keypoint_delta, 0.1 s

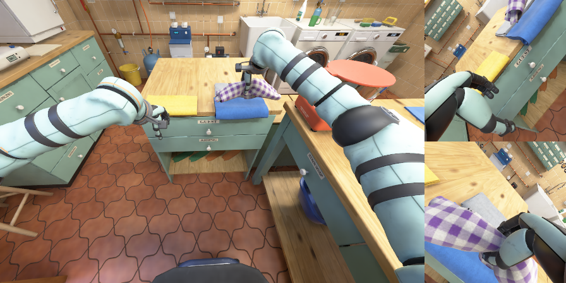R 137 303 534, 0 100 0, -5 0 100, 14, tips 12 26 104, 18 53 105, 4 54 105. L -158 336 334, 0 100 4, -9 4 -100, 53, tips 12 -7 105, 18 -72 105, 3 -72 105. Base. Head -3 34. Camera 1241, 1 77 64, 100 -1 0

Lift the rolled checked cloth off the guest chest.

R500500500500500515501500487t502513496i499492497m500497499 L500500500500500496501500505t500500500i500501500m500500500 B495499500 E500501
